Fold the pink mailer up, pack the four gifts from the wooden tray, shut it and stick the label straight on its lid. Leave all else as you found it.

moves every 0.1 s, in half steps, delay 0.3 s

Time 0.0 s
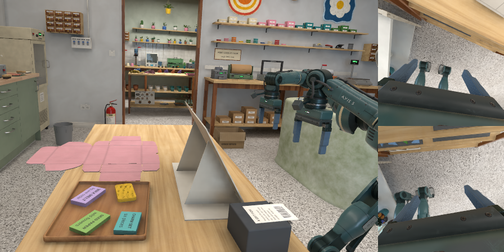C514 R597580573500600500469500595110e656525620 L599571467500600500469500595110e649547419

hold
R500496500 L500496500
R500486500e500486500 L500486500e500486500
R500472500e500470500 L500470500e500470500
R500458500e500458500 L500458500e500458500
R500450500e501454499 L500450500e500452503
R500450500e501456499 L500450500e500454503
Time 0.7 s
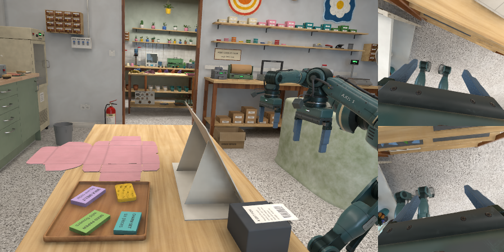C514 R597578573500600500469500595110e656524620 L599569467500600500469500595110e649546419

R500456500e500460500 L500456500e499460501
R500460500e500460500 L500460500e500460500
R500462500e500460500 L500462500e500460500
R500460500e500460500 L500462500e500460500
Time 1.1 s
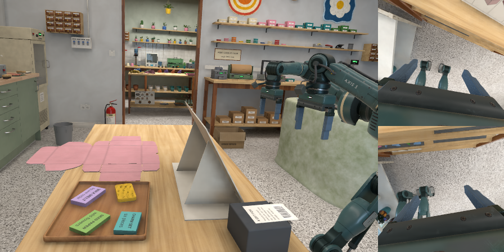C514 R597567573500600500469500595110e656514620 L599558467500600500469500595110e649536420

R500460500e500460500 L500462500e500462500
R500462500e500460500 L500462500e500462500
R500462500e500460500 L500462500e500460500
R500460500e500460500 L500460500e500460500
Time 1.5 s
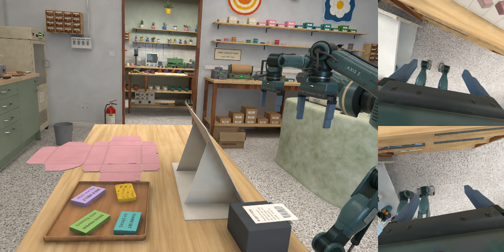C514 R597558573500600500469500595110e656506620 L599549467500600500469500595110e649528420

R500464500e499462501 L500462500e500462500
R500472500e497464503 L500472500e500466497
R500486500e499478501 L500488500
hold
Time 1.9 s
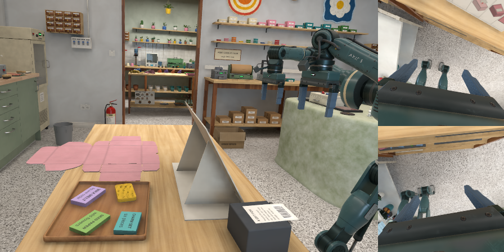C514 R597550573500600500469500595110e656497619 L599541467500600500469500595110e649519420

hold
R500498500 L500496500
hold
hold
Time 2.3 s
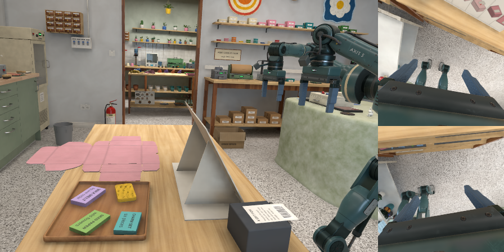C514 R597548573501600501469500595110e656492620 L599539467500600500469500595110e649515419

hold
B500498500
B501496500
B501495499
B502494499
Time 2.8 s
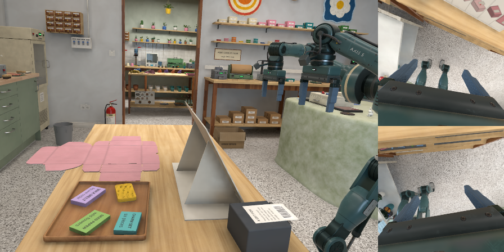C514 R597547573500600501469500595110e656492620 L599538467500600500469500595110e649515419

B502492499
B502490500
B502488499
B503487499
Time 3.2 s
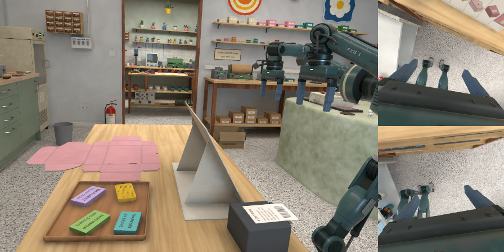C514 R596547575500600501469500595110e655492622 L598538470500600500470500595110e648515421

B503485499
B503484499
B504482498
B504481498
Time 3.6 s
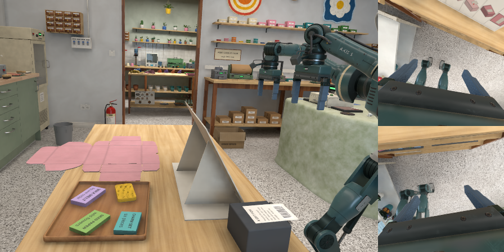C514 R593547580500600500469500595110e653492626 L595538475500600500470500595110e645515426

B504480498
B505478499
B505476498
B505475498
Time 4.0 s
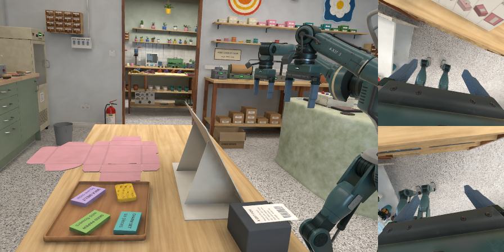C514 R589547588500600500470500595110e649492633 L591538482500600500470500595110e641515433

B506474498
B506473498
B506472498
B506471498
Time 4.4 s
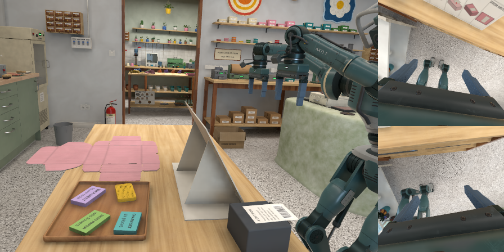C514 R585547598500600500470500595110e645492643 L586538492500600500471500596110e635515442

B507469497
B507468497
B507467497
B507466497
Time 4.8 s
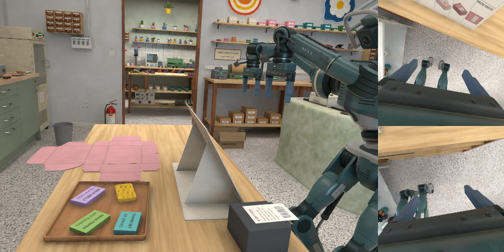C514 R579547610500600500471500596110e640492654 L579538504500600500471500596110e629515453

B507466497
B507465497
B508464497
B508463497
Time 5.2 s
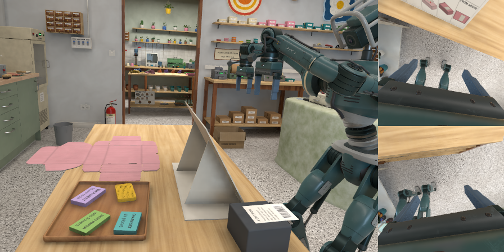C514 R573547624500600500472500596110e634492667 L572538518500600500472500596110e621515467

B508462497
B508461497
B508461497
B508461497
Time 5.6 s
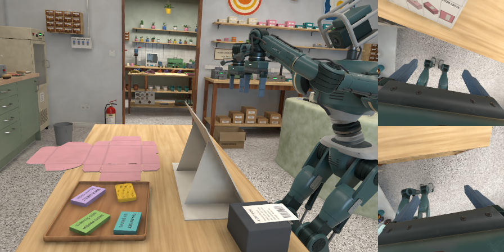C514 R566547639500600500473500596110e627492682 L564538533500600500473500596110e613515481

L500500500 B509460497
B509459497
B509459497
B508459497
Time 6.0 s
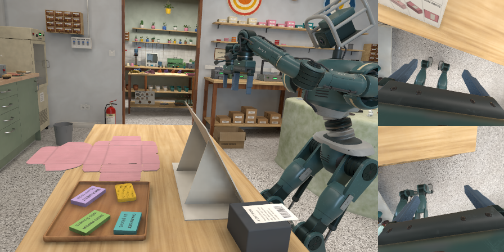C514 R558547656500600500473500596110e620492697 L556538550500600500474500597110e604515497

B509459496
B509459496
B509459497
B508459497
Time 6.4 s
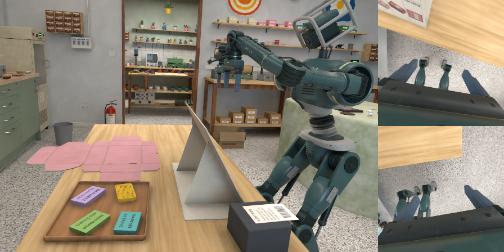C514 R551547673500600500474500597110e613492714 L547538567500600500475500597110e595515514

B508458497
B509458496
B509459496
B509460497
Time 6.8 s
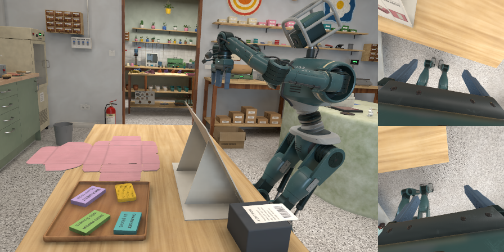C514 R543547691500600500475500597110e606492731 L539538585500600500476500597110e586515531

B509460497
B508460497
B508460497
B508461497
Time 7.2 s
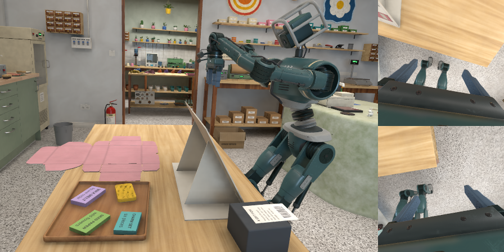C514 R536547708500600500476500597110e599492748 L530538603500600500477500597110e577515549

B508461497
B508462497
B508463497
B508464497
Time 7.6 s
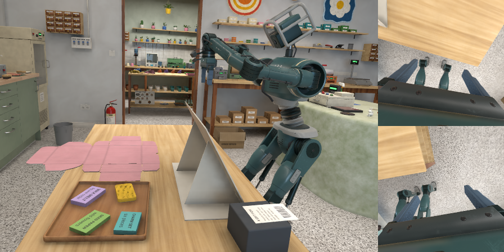C514 R530547725500600500477500597110e593492764 L523538620500600500478500598110e569515565

B508464497
B507465497
B507466497
B507467497
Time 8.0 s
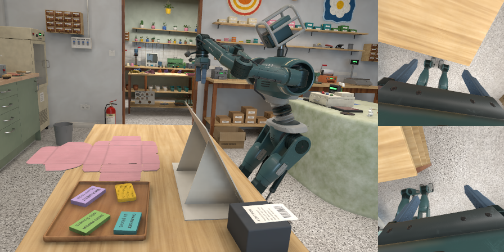C514 R523547741500600500478500598110e587492780 L516538636500600500479500598110e561515581

B507468497
B507469497
B506470498
B506471498
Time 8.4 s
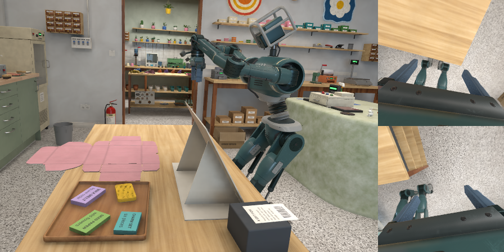C514 R518547756500600500479500598110e582492794 L509538650500600500480500598110e554515596

B506473498
B506474498
B505475498
B505476498
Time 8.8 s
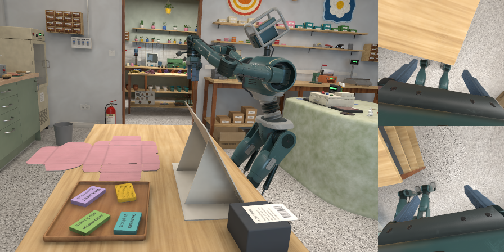C514 R513547769500600500480500598110e578492807 L504538663500600500480500598110e548515608

B505478498
B504479498
B504481498
B504482499
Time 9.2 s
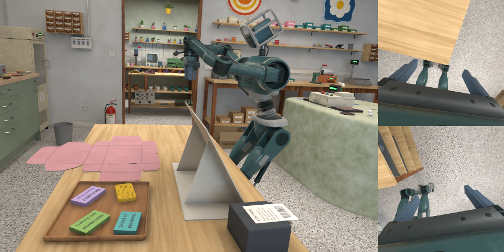C514 R509547779500600500480500598110e574492817 L499538674500600500481500598110e543515619

B504484499
B503485499
B503487499
B502488499
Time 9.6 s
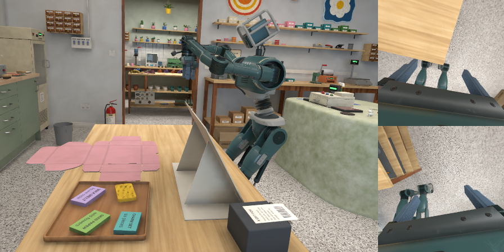C514 R506547787500600500481500598110e571492826 L496538682500600500481500598110e539515628

B502490499
B502491499
B502493499
B501494500
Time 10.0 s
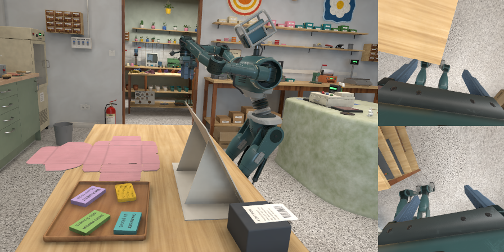C514 R504547793500600500481500598110e569492831 L494538688500600500482500598110e537515633

hold
B500498500
hold
B500498503
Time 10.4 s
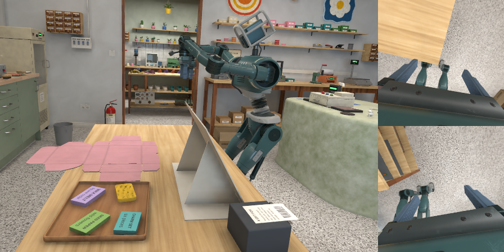C514 R503547796500600500481500598110e568492834 L492538691500600500482500598110e535515637

B500496507
B500493511
B501490515
B501488519
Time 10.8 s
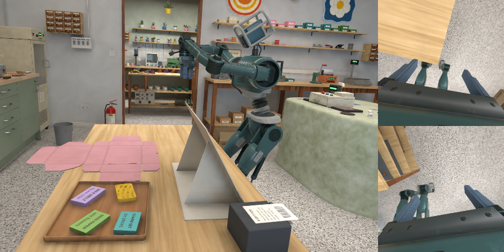C514 R503547796500600500481500598110e568492835 L492538691500600500481500598110e535515637

B500485523
B500483527
B500481531
B501479534
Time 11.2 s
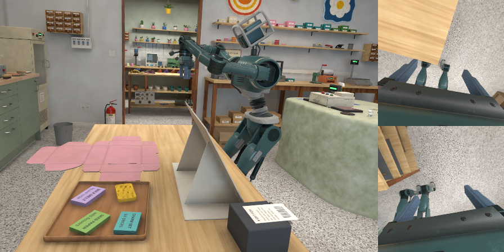C514 R498547795500600500476500597110e561492837 L492538689500600500477500597110e538515637

B501476538
B501474541
B501473544
B501471547
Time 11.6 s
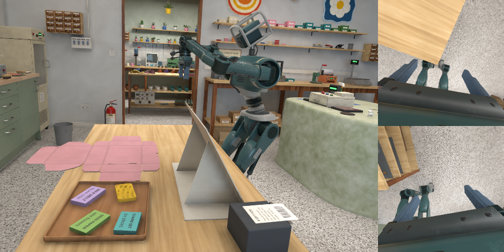C514 R489547792500600501467500594110e549492840 L494538686500600500467500594110e543515639

B501469550
B502468552
B502466554
B502465557
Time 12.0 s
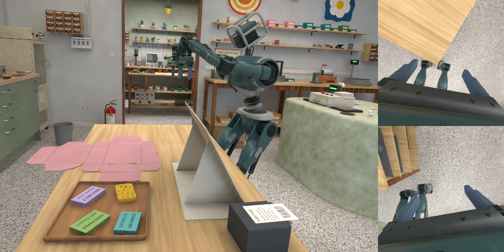C514 R476547786500600501454500589110e530492841 L495538682500600500455500589110e551515642

B502464559
B502463560
B502461562
B502461563
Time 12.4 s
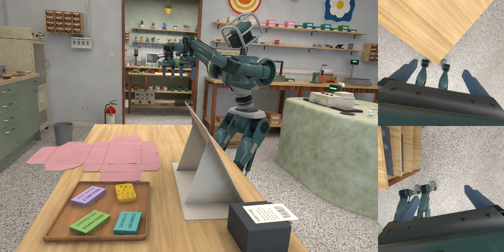C514 R462547777500600501440500580110e506492840 L498538678500600500440500580110e559515647

B502460564
B502460564
B503460565
B503460565
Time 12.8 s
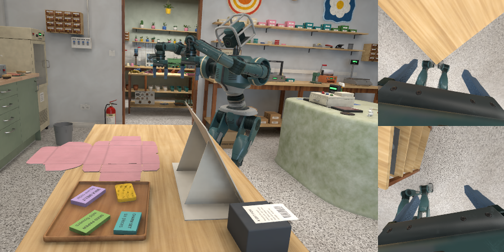C514 R448547764500600501426500567110e480492834 L502538673500600500426500568110e568515654

B502460565
B502460564
B502461563
B502461563
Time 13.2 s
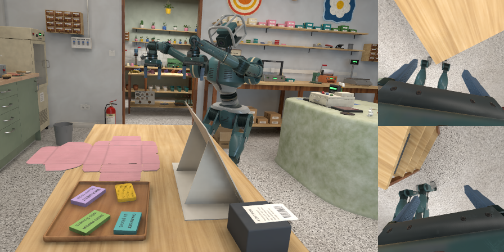C514 R436547747500600501414500552110e454492823 L507538669500600500415500552110e575515664

B502462562
B502462560
B502463558
B502465557
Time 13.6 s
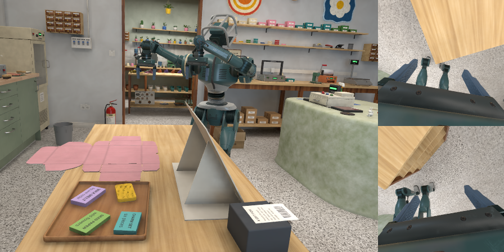C514 R428547730500600501406500534110e431492807 L513538666500600500406500535110e581515674

B502467555
B502468552
B501469549
B501471546
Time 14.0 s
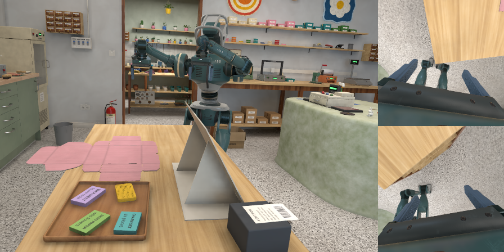C514 R424547712500600501401500517110e413492789 L518538665500600500402500518110e584515684

B501473544
B501475541
B501477537
B501479534
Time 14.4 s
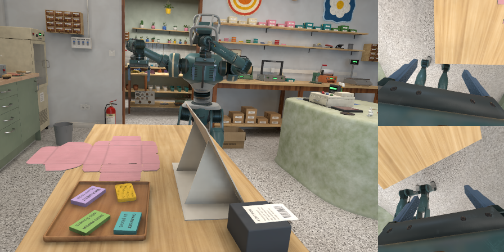C514 R423547698500600501400500503110e400492771 L523538664500600500400500503110e585515694

B501481530
B500483527
B500486523
B500488519
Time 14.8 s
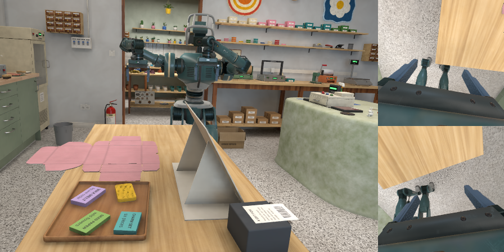C514 R423547686500600501400500492110e392492756 L527538664500600500400500492110e585515700

B500491514
B500493511
B500496507
hold
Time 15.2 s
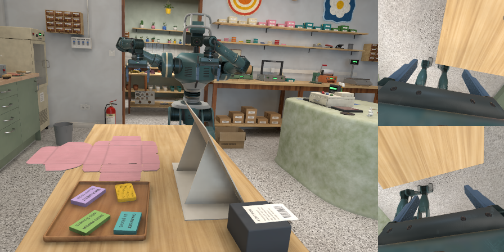C514 R424547680500600500401500485110e389492746 L529538664500600500401500486110e585515705

B500499500
B500497500
B500495500
B500493500
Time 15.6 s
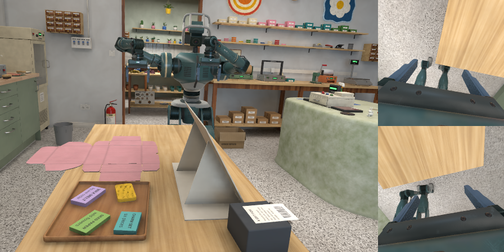C514 R425547678500600500401500483110e387492743 L530538665500600500401500484110e585515706

B500491500
B500488500
B500486500
B500484500
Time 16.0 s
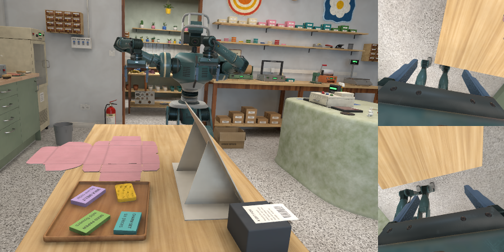C514 R422547678500600500401500484110e386492743 L527538664500600500401500484110e583515706

B500483500
B500481500
B500479500
B500477500
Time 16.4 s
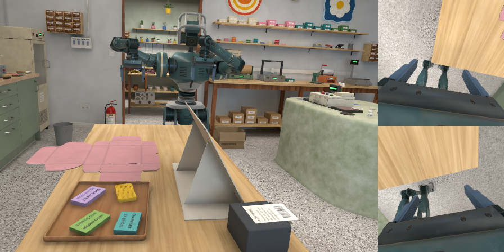C514 R416547677500600500401500484110e380492742 L521538663500600500401500484110e577515705

B500476500
B500474500
B500472500
B500471500
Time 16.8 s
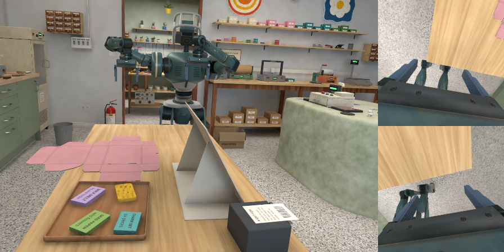C514 R407547675500600500401500484110e371492741 L512538662500600500401500484110e568515703

B500470500
B500468500
B500466500
B500465500
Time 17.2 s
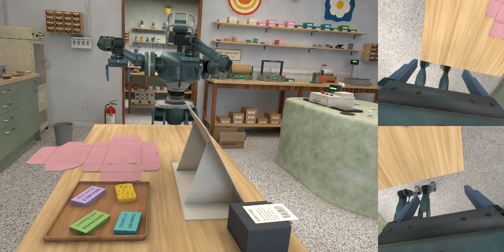C514 R395547673500600500401500484110e359492739 L500538660500600500401500484110e556515702

B500465500
B500464500
B500462500
B500461500
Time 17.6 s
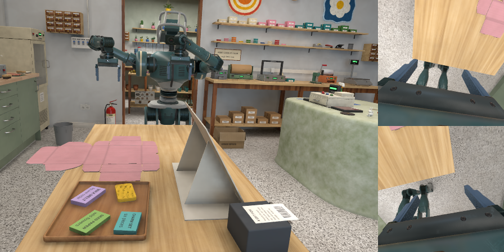C514 R380547671500600500401500484110e345492736 L485538657500600500401500484110e542515699

B500461500
B500461500
B500460500
B500460500
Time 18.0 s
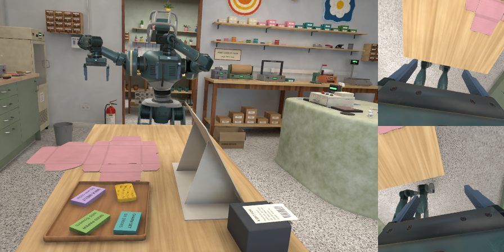C514 R364547668500600500401500484110e329492734 L469538655500600500401500484110e526515697

B500459499
B500459499
B500459500
B500459500
